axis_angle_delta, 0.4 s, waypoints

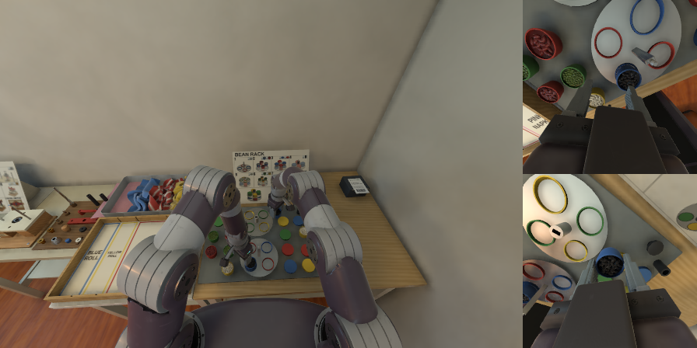R 568 -93 84, 2 0 -100, 71 -70 1, 48. L 350 71 86, 0 0 -100, -67 -74 0, 62. Base. Camera 26 -3 866, 72 -2 -69, -3 -100 0

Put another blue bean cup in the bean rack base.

right position: -10.0 3.6 0.2; rotation: 0.01 0.04 -1.00 24.5; gripper: 3.8
left position: 2.7 9.2 -0.6; rotation: 0.01 0.01 1.00 24.5
base: 0.0 0.0 0.0
